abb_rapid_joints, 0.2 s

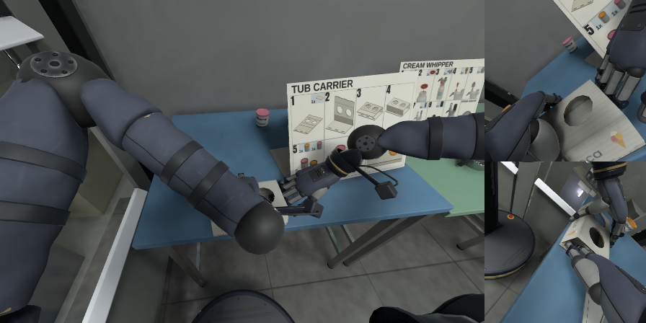R joints -40 122 27 127 128 -42 -58, 370 -219 3, 2 -13 -99, -3 99 -13, 31, tips 55 104 74, 27 144 97, 6 155 100, -18 145 97, -40 123 85. L joints 111 -2 -108 129 61 -96 136, 373 -47 27, 18 1 -98, -98 -7 -18, 96, tips 16 24 116, 22 -112 122, 4 -107 125, -12 -104 121, -28 -106 101. Torso joints 524. Base. Camera 129 -8 437, 70 -6 -71, -9 -100 0
T_ROB_R: MoveAbsJ [-40.0,121.9,26.6,126.5,127.7,-41.6,-57.9], vmax, fine, tool0;
T_ROB_R: g_MoveTo 30.6;
T_ROB_R: Set_thumb [55.4,103.8,74.1];
T_ROB_R: Set_index [26.8,143.9,96.7];
T_ROB_R: Set_middle [5.5,154.9,100.5];
T_ROB_R: Set_ring [-17.6,145.1,97.2];
T_ROB_R: Set_little [-40.2,122.6,85.3];
T_ROB_L: MoveAbsJ [111.3,-1.5,-107.6,128.8,61.4,-96.3,136.1], vmax, fine, tool0;
T_ROB_L: g_MoveTo 96.0;
T_ROB_L: Set_thumb [16.3,24.4,116.3];
T_ROB_L: Set_index [21.9,-112.1,121.6];
T_ROB_L: Set_middle [3.9,-107.1,124.6];
T_ROB_L: Set_ring [-12.2,-104.5,121.2];
T_ROB_L: Set_little [-27.6,-106.1,101.1];
Set_torso [523.7];
Set_base [0.0,0.0,0.0];

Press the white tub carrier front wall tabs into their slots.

T_ROB_R: MoveAbsJ [-40.9,124.8,26.1,126.4,126.3,-40.9,-56.0], vmax, fine, tool0;
T_ROB_R: g_MoveTo 15.4;
T_ROB_R: Set_thumb [55.4,103.9,74.1];
T_ROB_R: Set_index [26.7,143.9,96.8];
T_ROB_R: Set_middle [4.0,129.4,121.6];
T_ROB_R: Set_ring [-17.6,145.3,96.9];
T_ROB_L: MoveAbsJ [109.4,-2.2,-107.7,128.7,59.3,-99.4,136.7], vmax, fine, tool0;
T_ROB_L: Set_thumb [15.2,21.3,117.5];
T_ROB_L: Set_index [21.8,-107.8,123.5];
T_ROB_L: Set_middle [3.8,-106.9,124.6];
T_ROB_L: Set_ring [-12.2,-101.2,121.2];
T_ROB_L: Set_little [-27.6,-105.7,100.8];
